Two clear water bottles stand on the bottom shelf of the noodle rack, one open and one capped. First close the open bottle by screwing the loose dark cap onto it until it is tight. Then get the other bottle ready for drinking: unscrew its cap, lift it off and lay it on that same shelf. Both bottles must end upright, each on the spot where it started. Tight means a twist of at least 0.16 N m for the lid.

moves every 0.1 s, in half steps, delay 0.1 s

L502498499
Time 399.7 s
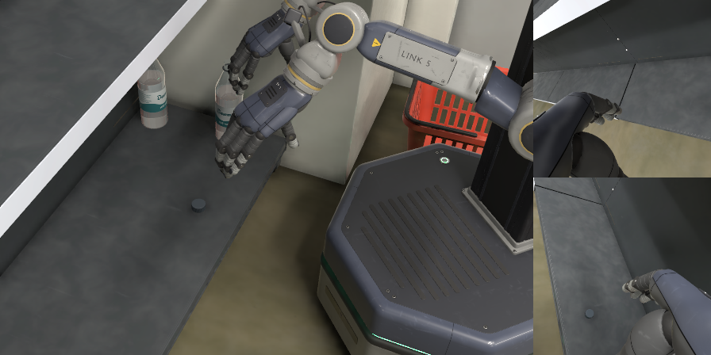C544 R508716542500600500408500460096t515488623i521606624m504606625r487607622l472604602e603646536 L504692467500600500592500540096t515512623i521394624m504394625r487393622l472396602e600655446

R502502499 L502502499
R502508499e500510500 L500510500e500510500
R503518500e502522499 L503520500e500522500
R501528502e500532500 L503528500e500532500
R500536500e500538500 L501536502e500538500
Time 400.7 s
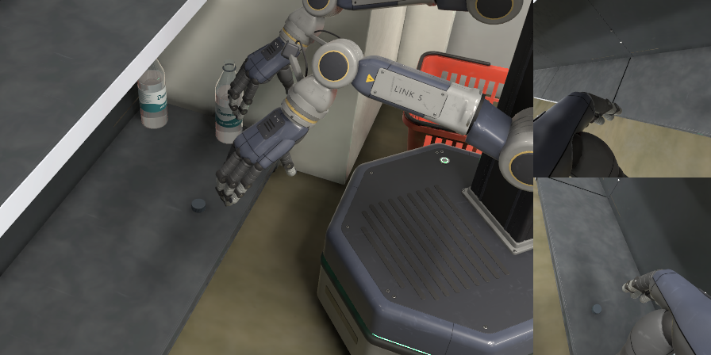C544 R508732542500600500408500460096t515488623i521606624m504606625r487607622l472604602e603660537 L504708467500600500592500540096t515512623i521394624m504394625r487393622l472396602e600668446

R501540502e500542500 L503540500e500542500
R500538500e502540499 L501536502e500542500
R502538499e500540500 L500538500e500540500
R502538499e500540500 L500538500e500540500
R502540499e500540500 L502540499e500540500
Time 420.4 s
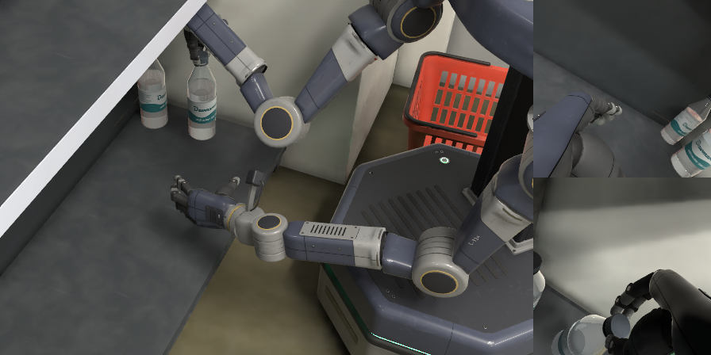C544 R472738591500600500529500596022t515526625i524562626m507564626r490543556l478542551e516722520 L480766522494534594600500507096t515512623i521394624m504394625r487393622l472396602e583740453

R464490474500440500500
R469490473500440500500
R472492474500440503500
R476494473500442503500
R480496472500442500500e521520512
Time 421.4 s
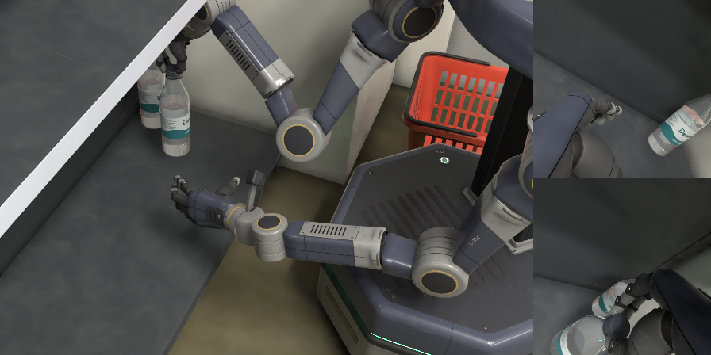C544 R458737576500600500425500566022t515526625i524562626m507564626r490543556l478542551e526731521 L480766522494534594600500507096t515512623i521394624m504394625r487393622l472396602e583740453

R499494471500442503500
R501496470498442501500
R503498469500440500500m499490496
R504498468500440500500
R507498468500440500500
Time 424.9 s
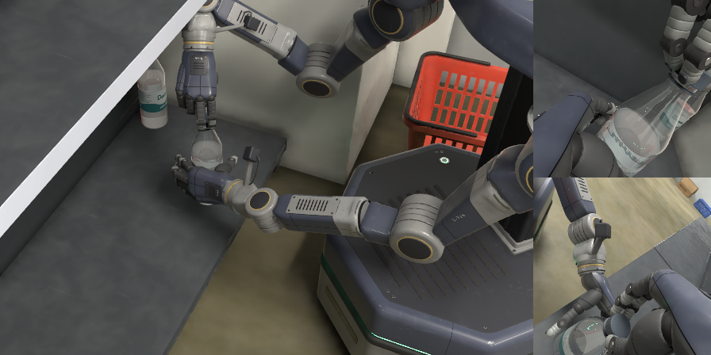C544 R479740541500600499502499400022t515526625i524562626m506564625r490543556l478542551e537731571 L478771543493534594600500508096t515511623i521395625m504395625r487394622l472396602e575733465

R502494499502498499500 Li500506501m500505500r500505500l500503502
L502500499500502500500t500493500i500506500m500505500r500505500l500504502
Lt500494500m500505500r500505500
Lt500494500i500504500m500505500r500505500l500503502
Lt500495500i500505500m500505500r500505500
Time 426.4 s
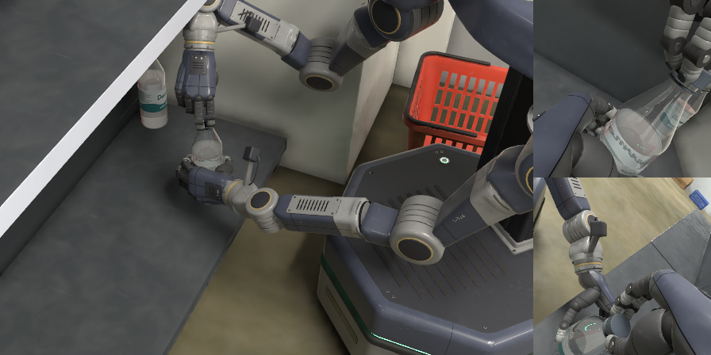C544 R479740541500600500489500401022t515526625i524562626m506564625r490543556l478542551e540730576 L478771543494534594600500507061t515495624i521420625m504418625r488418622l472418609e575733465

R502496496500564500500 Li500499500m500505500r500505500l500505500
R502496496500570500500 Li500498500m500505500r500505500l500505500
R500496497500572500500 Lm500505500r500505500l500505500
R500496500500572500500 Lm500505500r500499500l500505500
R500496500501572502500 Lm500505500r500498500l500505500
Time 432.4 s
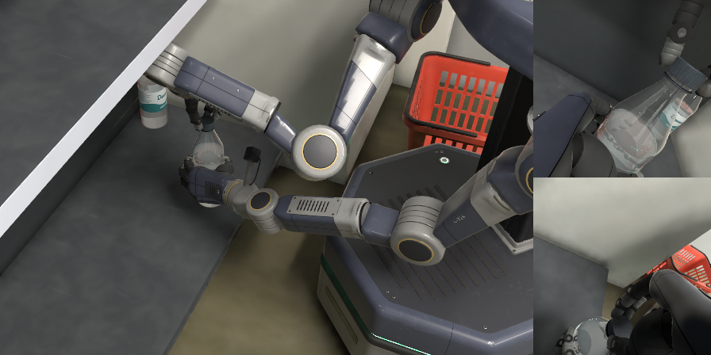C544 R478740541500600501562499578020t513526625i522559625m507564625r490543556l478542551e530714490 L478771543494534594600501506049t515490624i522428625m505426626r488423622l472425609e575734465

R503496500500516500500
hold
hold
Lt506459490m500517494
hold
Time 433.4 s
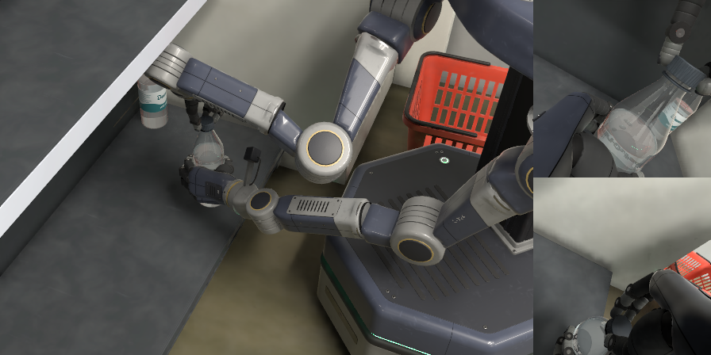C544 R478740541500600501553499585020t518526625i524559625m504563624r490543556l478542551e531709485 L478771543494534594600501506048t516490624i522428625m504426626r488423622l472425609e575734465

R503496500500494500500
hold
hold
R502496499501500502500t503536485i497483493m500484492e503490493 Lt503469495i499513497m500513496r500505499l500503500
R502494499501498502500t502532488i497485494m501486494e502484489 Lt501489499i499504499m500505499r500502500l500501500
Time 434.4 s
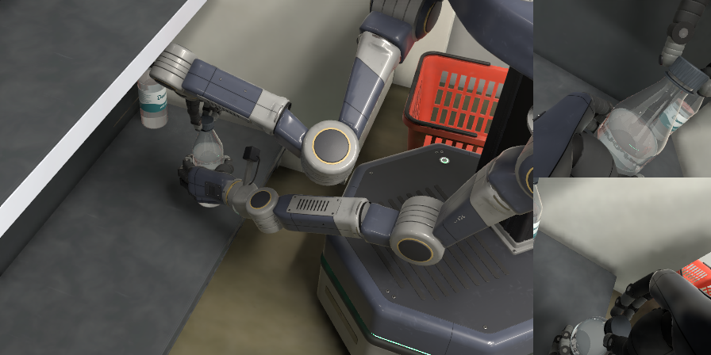C544 R478740541500600501549499587021t518526625i524560625m506563625r490543556l478542551e533705481 L478771543494534594600500507056t516494624i521424625m504422626r488419622l472421609e575734465

R501494502 L505492452t500515500i500478500m500480499r500483500l500482497
R504492517 L507484434t499516499i500476500m500476500r500480500l500479493
R508488536t500523493e487496506 L507480427m500482500l500486494
R511486554e481498511 L506480432r500491499l500492496
R512486565e473500517 L505482445i500497499r500495499
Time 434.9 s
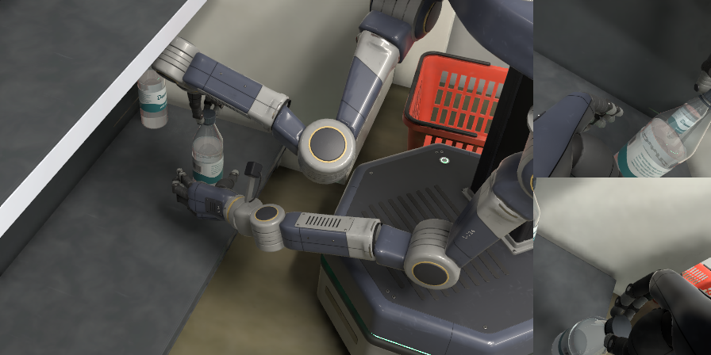C544 R479739546500600501549499587021t517526625i524560625m505564625r490543556l478542551e532705482 L479768528494535594600500507096t515512623i521397625m504395626r488397622l472399604e580738456

R514486578500502500500e467502523 L504488468
R515486587e462502529 Lr500498500
R517486591e460502533
R519488589e459502539
R518492592t500523493e458500542
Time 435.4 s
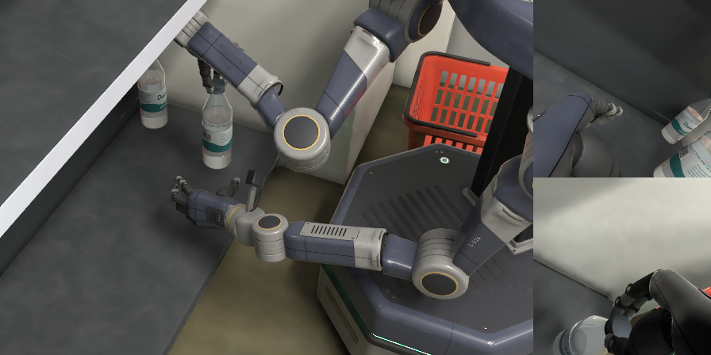C544 R483736569500600500549500587021t516526625i524560625m505564625r490543556l478542551e523706489 L480766522494535594600499507096t515512623i521396625m504394625r488393621l472396602e583740453

R517496593501502502500e461510552
R516504589
R513514581
R511518561
R507518541
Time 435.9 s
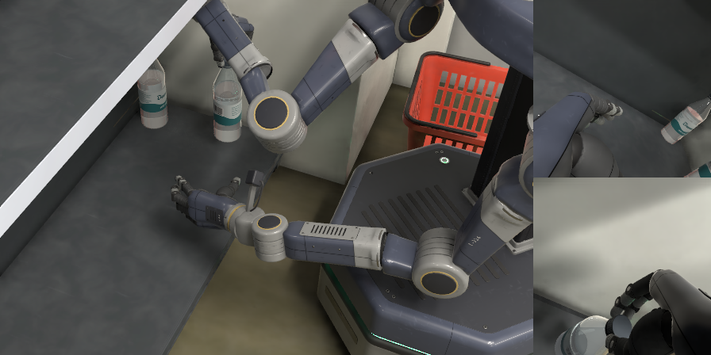C544 R487739593500600500550500586021t515526625i524560625m505564625r490543556l478542551e513708503 L480766522494534594600500507096t515512623i521396625m504394625r488393621l472396602e583740453

R503516525
R500514514
R501512509
R502510503
R501508502
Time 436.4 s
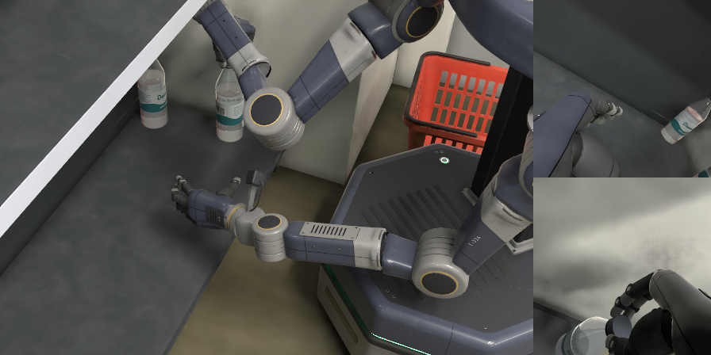C544 R487744598500600500550500587021t515526625i524560625m505564625r490543556l478542551e511710507 L480766522494534594600500507096t515512623i521396625m504394625r488393621l472396602e583740453

R500506500
R500504500
R502502499
hold
hold
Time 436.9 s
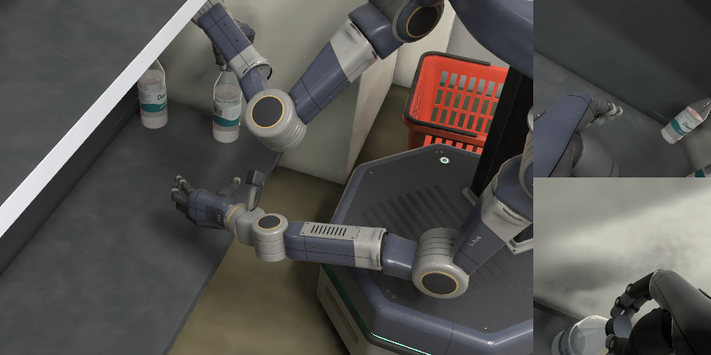C544 R487746599500600501550499587021t515526625i524560625m505564625r490543556l478542551e512711508 L480766522494534594600500507096t515512623i521396625m504394625r488393621l472396602e583740453

hold
hold
R494500502
R489498505
R492498503
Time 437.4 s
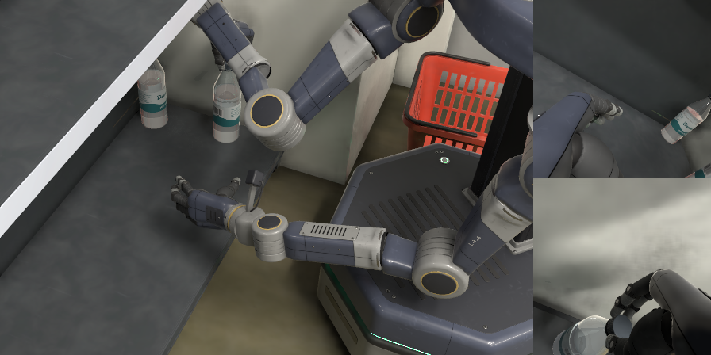C544 R486746599500600501550500587021t515526625i524560625m505564625r490543556l478542551e512711508 L480766522494534594600500507096t515512623i521396625m504394625r488393621l472396602e583740453

hold
hold
hold
hold
hold
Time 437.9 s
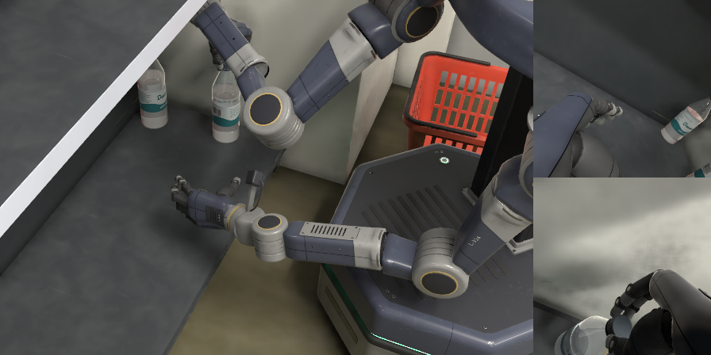C544 R486746599500600501550500587021t515526625i524560625m505564625r490543556l478542551e511711509 L480766522494534594600500507096t515512623i521396625m504394625r488393621l472396602e583740453

hold
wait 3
Rt500523493i498490496
hold
hold
hold
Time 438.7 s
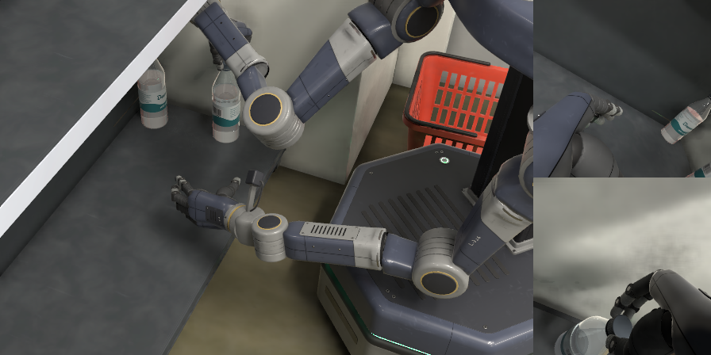C544 R486746599500600501550500587021t514526625i524559625m505564625r490543556l478542551e511711509 L480766522494534594600500507096t515512623i521396625m504394625r488393621l472396602e583740453

hold
hold
hold
hold
hold
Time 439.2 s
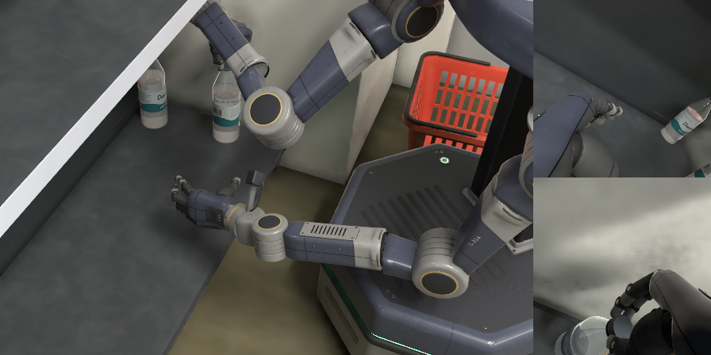C544 R486746599500600501550500587021t513526624i524559625m505565625r490543556l478542551e511711509 L480766522494534594600500507096t515512623i521396625m504394625r488393621l472396602e583740453

Rt503522493i498491497m501488495
hold
hold
hold
hold
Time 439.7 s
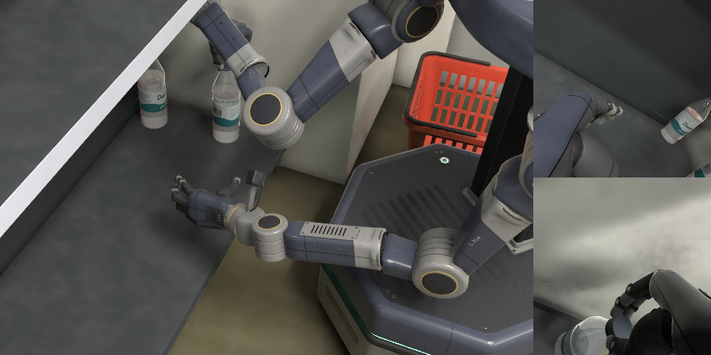C544 R486746599500600501550500587021t514526625i524559625m507564625r490543556l478542551e511711509 L480766522494534594600500507096t515512623i521396625m504394625r488393621l472396602e583740453

hold
Rm499489496 L500494497
R500500500500498500500t501511498i499496499m500495499 L504478488495508506500
Rt500499500i500501500m501500500 L507458475490520514500
R502498499t500498500i500502500m500501500 L510442461483532522500
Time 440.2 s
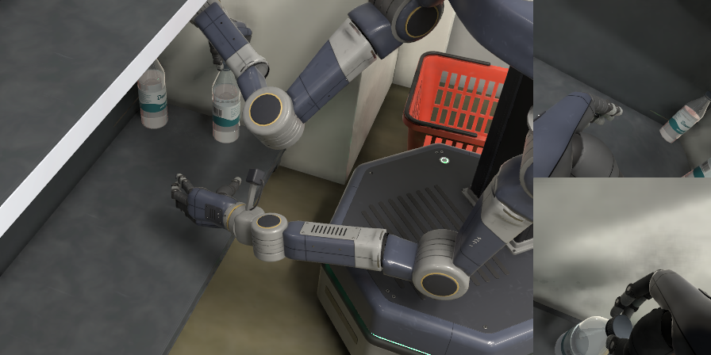C544 R485746599500600501549499587023t514525625i524560625m507565625r490543556l478542551e511711509 L481762520499538593600505500096t515512623i521396625m504394625r488393621l472396602e582740451

Rt500498500i500503500m500503500 L511434453477540526500
Rt500497500i500504500m500504500 L510434451475546530500
R500496500500502500500t501493499i500511500m500509499r500499502l500499502 L507438454473548531500
R500488500t501488499i500516500m500512499r500499504l501497503 L506440457473548531500
R500478500t501492500m499510500r501497505l501498505e490486497 L506444457473548531500
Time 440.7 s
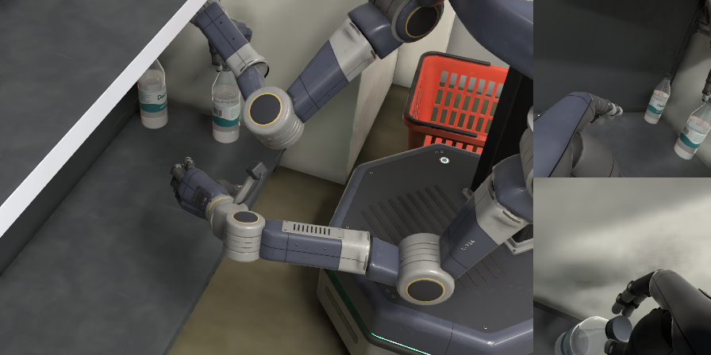C544 R485745599500600500550499586041t514517624i524571625m507574625r490542558l478541553e511710509 L484746507521561576586525456096t515512623i521396625m504394625r488393621l472396602e570735446

R497466495t500496500i500508500r500499506 L506448459474550533500
R488460486501500502500r500500504l500500502 L508452463474550533500
R470464475506500508500t500501500r500500504l500500502 L509454464473548531500
R455474463509500516500r500500502 L509456464473548531500
R448488461514500524500r500500502l500500502 L510458469473548531500
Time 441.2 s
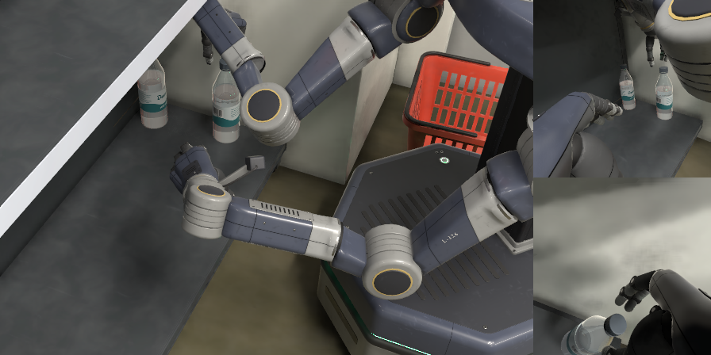C544 R480737595496600503550499586051t515513624i524579625m506580625r490540564l478539557e510707507 L486735496527583549552530420096t515512623i521396625m504394625r488393621l472396602e557725441

R449500465518502529500l500500502e531514468 L509458471473548531500
R451510469516502530500r500500501 L507462475473546531500
R454516469516500530500 L507464478475546530500
R455522471518500529500 L506468484475546530500
R456526472519502531500 L505474489476544529500
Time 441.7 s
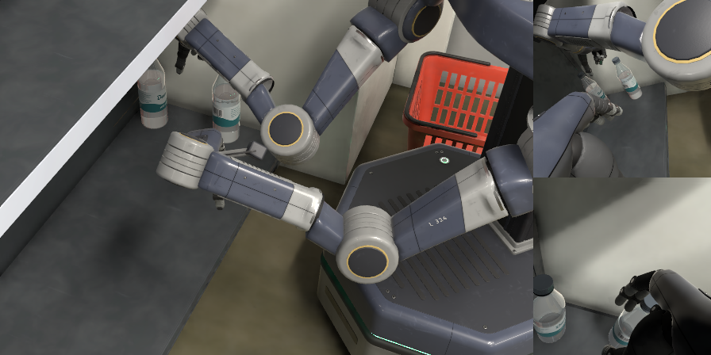C544 R464740586468592521551499586051t515514624i524579625m506580625r490540566l478539559e521714498 L487725487512598513499513401096t515512623i521396625m504394625r488393621l472396602e544709438

R457534474517502532500 L503482498479536522500
R457540477516500530500 L501490504484526516500
R457546481516500530500 L499494506492514510500
R460554484518502529500e539538517
R466562487518502529500e536536523
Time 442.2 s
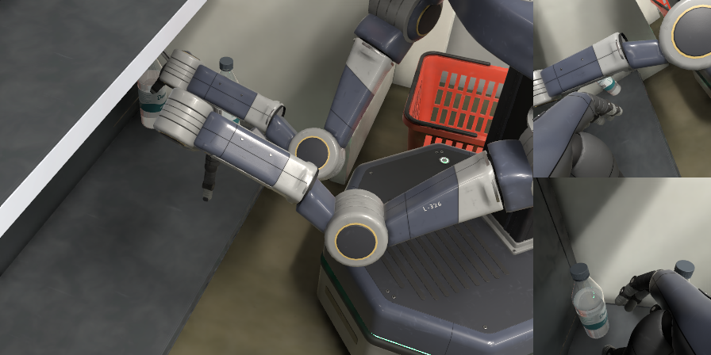C544 R452750581446577534552499585051t515514624i524579625m506580625r490540566l478539559e531723500 L487723487500600500477500403096t515512623i521396625m504394625r488393621l472396602e541704440

R472566488515500528500e532536529 L502500499500500500500
R485562496511500522500
R495550503508500514500
R500526503504500509500
hold
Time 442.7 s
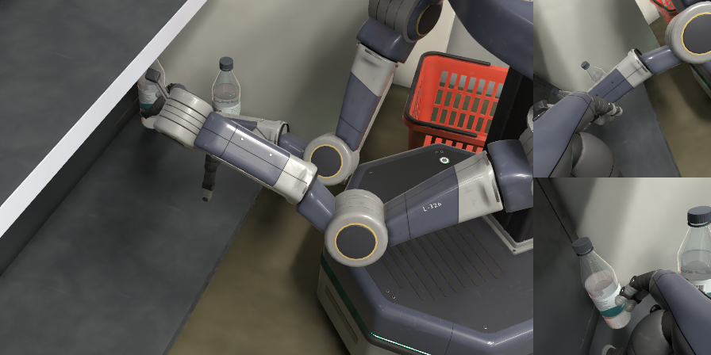C544 R447766580432560542553500585051t515514624i524579625m506580625r490540566l478539559e539733507 L487723487500600500477500403096t515512623i521396625m504394625r488393621l472396602e541704440

R502498499500500500500
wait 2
Rt500499500i499502501
Rt500493501i499509502m500505501r500499505l501500502
Rt500484501i498515501m499514501r499503528l502496515
Rt500478499i498521498m498522500r496530552l499512540
Rt501481498i498515498m498521499r496559549l494545546
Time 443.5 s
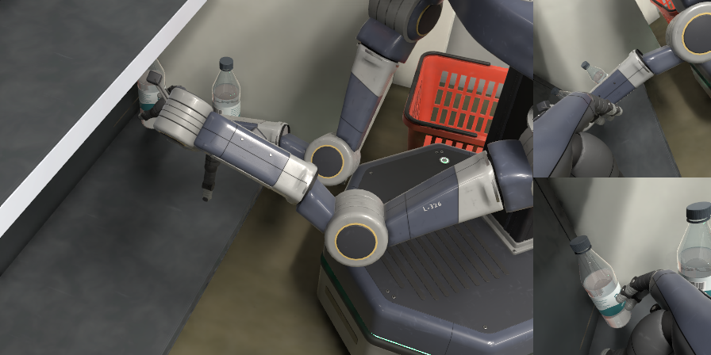C544 R447766580432560542553500585065t514507625i523588627m506585626r490539574l479538563e539733507 L487723487500600500477500403096t515512623i521396625m504394625r488393621l472396602e541704440

Ri499509499r498558528l492567527
Ri499505499r501539506l492554504
Rr501517498l499524495
Rm500501500r501508498l500507497
Rr500504499l501503498
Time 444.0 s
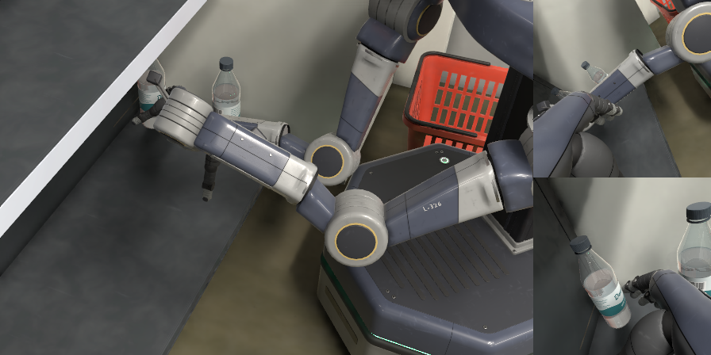C544 R447766580432560542553500585096t515488623i521605624m504606625r487604622l471602604e539733507 L487723487500600500477500403096t515512623i521396625m504394625r488393621l472396602e541704440

Lr500505501
Li501498500m501500500r500528499l501515506
Li502498500r501560478l505546502
Lm502500500r502560452l507563478
Lr503536448l505549453
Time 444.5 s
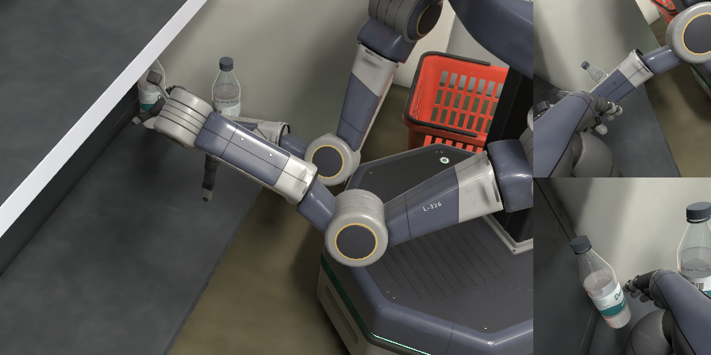C544 R447766580432560542553500585096t516488623i521606624m504606625r488607622l473601604e539733507 L487723487500600500477500403096t515512623i522394624m505394625r487424620l474413610e541704440

Lr502509465l502518457
Ll500500476
Ll501499495
Lr500500499l501500497
Lt500496502i500502501m500502500
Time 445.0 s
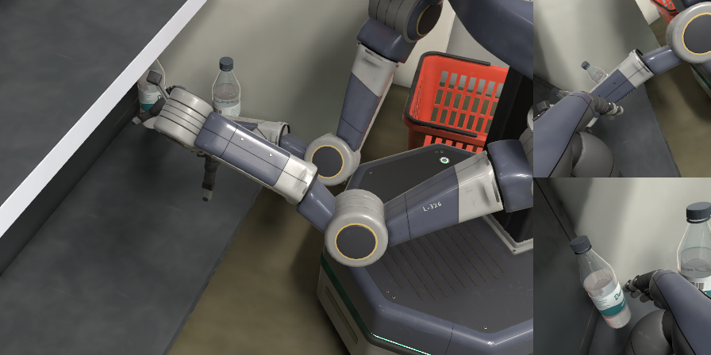C544 R447766580432560542553500585096t516488623i521606624m504606625r488607622l473601604e539733507 L487723487500600500477500403096t515512623i523396625m506394625r490460567l479461562e541704440

R502500510 Lt500485502i500510501m500510500
R506506525 Lt500484502i500512501m500512500
R509514537 Lt500488501i501511500m500512500
R512522548 Lt500495500i501509499m500512500
R510522556 Li500509500m500512500
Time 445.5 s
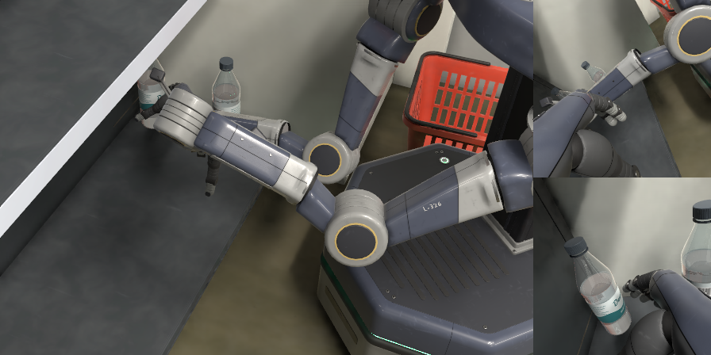C544 R448768586432560542553500585096t516488623i521606624m504606625r488607622l473601604e539733509 L487723487500600500477500403073t515496627i524409626m506407625r490460566l479461560e541704440

R508520560 Lt500500498i500510500m500512500
R504518561e478498521 Lt500494499i500505500m500505500
R495518559 Lt500491500i500504500m500504500
R483514549 Lt500498500i500501500m500501500
R475512537 Lt500497500i500505500m500505499r500500499l500500499
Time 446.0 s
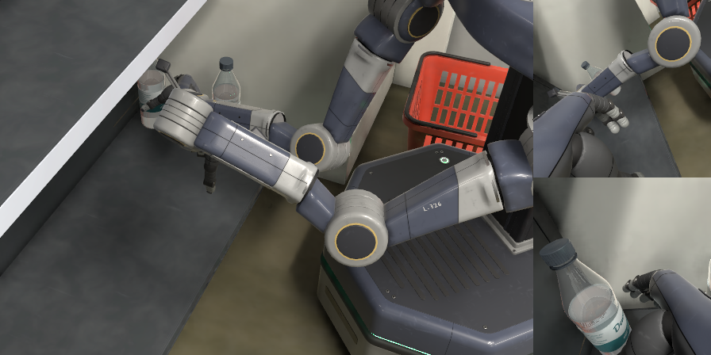C544 R447775604433561542553500585096t516488623i521606624m504606625r488607622l473601604e532733518 L487723487500600500477500403055t515490625i524420626m506419626r490460566l479461560e541704440

R475508527 Lt500497500i500501500m500501500
R479504519
R482500513 Lt500500499
R487498509 Lt500498500r500500501
R492498506
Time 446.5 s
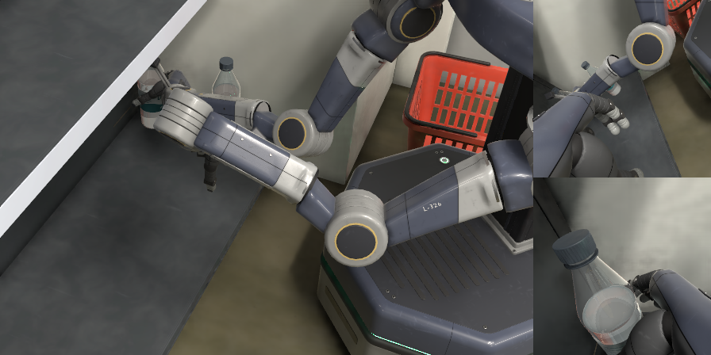C544 R442777609433560542553500585096t516488623i521606624m504606625r488607622l473601604e526731522 L487723487500600500477500403052t515488624i524421626m506421625r490460565l479461559e541704440

Lt500498500
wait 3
Rt499509501i500491501m500495500r500495500l500495503
hold
Rt500508501m500495500
Rt500506500i500495500m500495500r500496500l500497501
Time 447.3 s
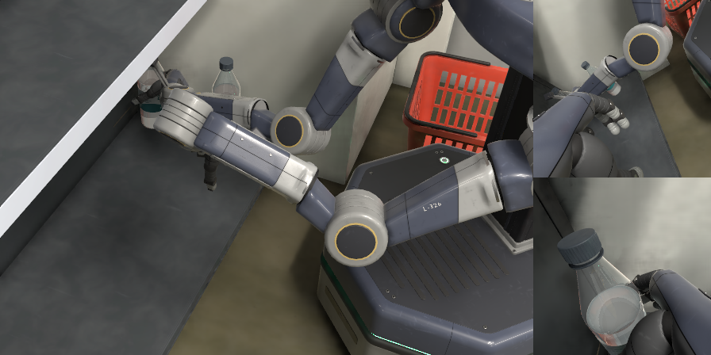C544 R441777610432560542553500585091t515495624i521598625m504603625r488603622l473597606e525731523 L487723487500600500477500403050t515486624i524421626m506421625r490460566l479461559e541704440

Rt500505500i500494500m500495500r500496500
Rt500505500m500495500r500496500l500498501
Rt500506500i500494500m500495500r500496500l500492502
Rt500506500i500494500m500495500r500496500l500489502
Rt500505500i500494500m500495500r500495500l500491501
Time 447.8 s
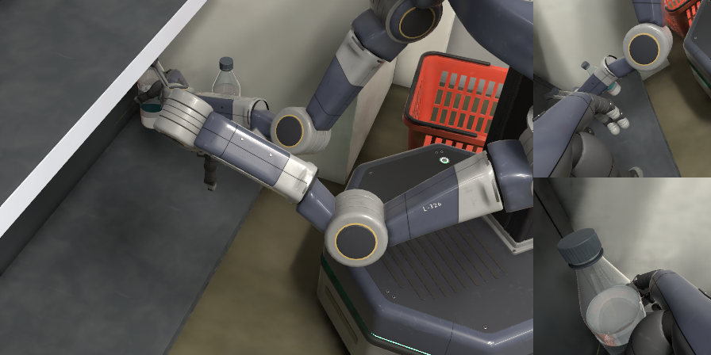C544 R441777610432560542553500585076t515503624i521590625m504596625r488597622l473593608e525731523 L487723487500600500477500403050t515486624i524421626m506421625r490460566l479461559e541704440

Rt500505500i500494500m500495500r500495500l500495500
Rt500505500i500495500m500495500r500495500l500495500
Ri500495500m500495500r500495500l500494500
Rt500504500i501500500m500495500r500495500l500494500
Rt500499500m500495500r500495500l500495500
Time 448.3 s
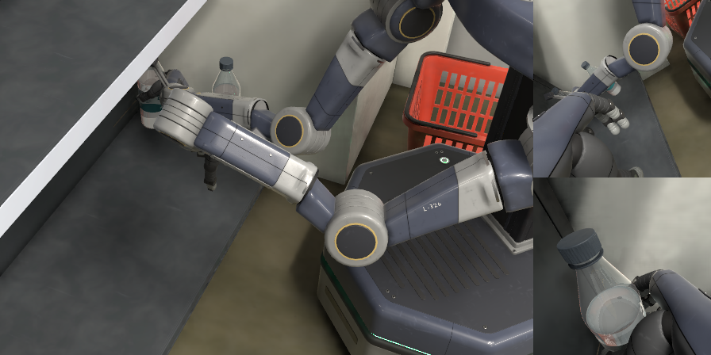C544 R441777610433560542553500585061t515510624i521583625m504588625r488590622l473580609e525731523 L487723487500600500477500403050t515486624i524421626m506421625r490460566l479461559e541704440

Rm500495500r500495500l500494500
Rt500508500i500495500m500498500r500492500l500505500
Rt501524497i499487499m500495499
Rt503538491i499480497m500491498
Rt503539490i499480497m500489498r500495499
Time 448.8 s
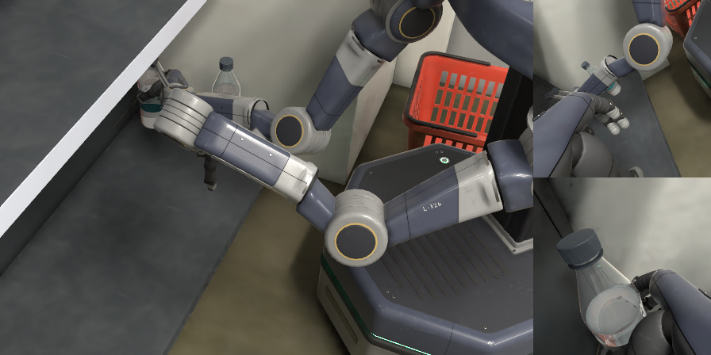C544 R441777610433560542553500585057t515511624i521582625m504585625r488582622l472579609e525731523 L487723487500600500477500403050t515486624i524421626m506421625r490460566l479461559e541704440

Rt503539490i499477496m500486498r500494499l500498500
hold
hold
hold
hold
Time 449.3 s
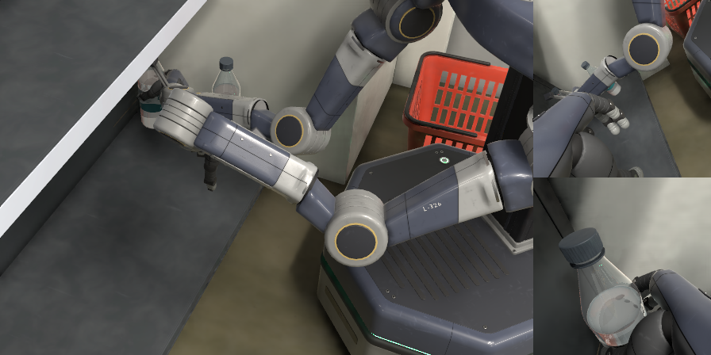C544 R441777610433560542553500585055t515513624i521581625m504584625r487582621l472579609e525731523 L487723487500600500477500403050t515486624i524421626m506421625r490460566l479461559e541704440

R503494498
R505488497
R504482492
R502476486
R500474473
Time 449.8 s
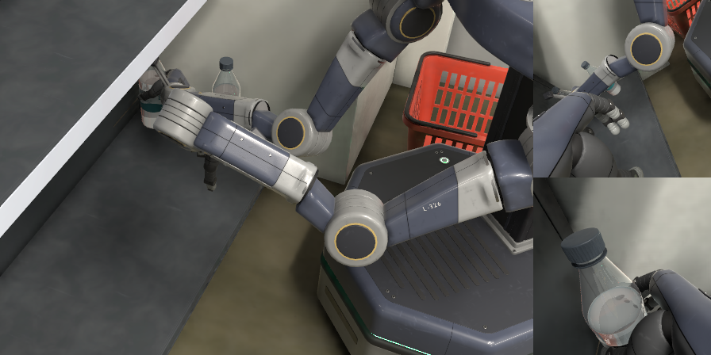C544 R442775609433561542553500585055t515513625i521581625m504584625r487582621l472579609e526731522 L487723487500600500477500403050t515486624i524421626m506421626r490460566l479461559e541704440

R503472459t502539489e511496470
R507476437e522500462
R508480418500496500500e537508459
R515490411500484500500e562520463
R522494409500474500500e584528473
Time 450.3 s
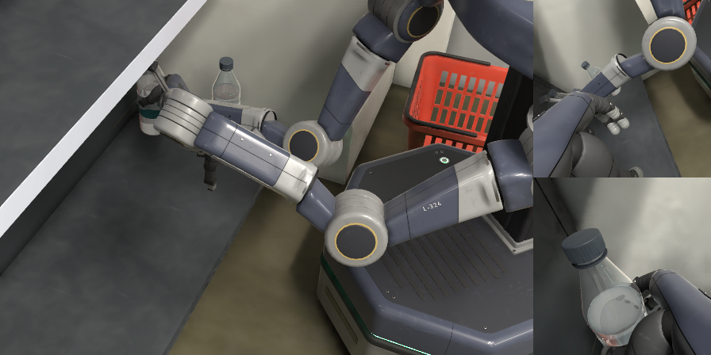C544 R443770592431560540551500586055t515513624i521581625m504584625r487582621l472579609e536733511 L487723487500600500477500403050t515486624i524421626m506421625r490460566l479461559e541704440

R528496412500468500500e598532490
R529496413500464500500e603534508
R530496418500462500500e603534532
R531500422500462500500
R530498432500466500500e586530605
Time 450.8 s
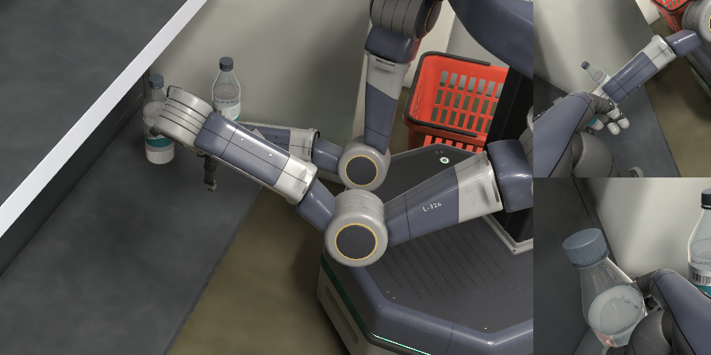C544 R450770569423561519524500597055t515513624i521581625m504584625r487582621l472579609e558740513 L487723487500600500477500403050t515486624i524421626m506421625r490460566l479461559e541704440

R528496439500470500500e563524652
R526494440501470502500e531506683
R533498435500468500500e510486677
R542504431499466498500e503472640
R546504426499464498500e502470604
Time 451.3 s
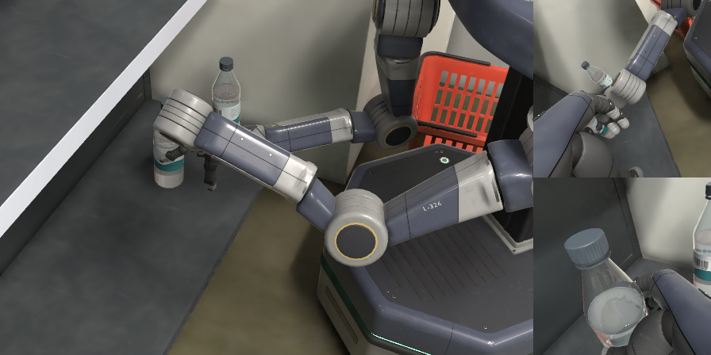C544 R457770550420560496494500600054t515513624i520581625m504584625r487582621l472579609e572744553 L487723487500600500477500403050t515486624i524421626m506421625r490460566l479461559e541704440

R549502427500466497500e501470578
R549500424502466499500e497474558
R548498419500468500500e493480542
R547498418500470500500e491488526
R545498422500474500500e489494512 L501498504
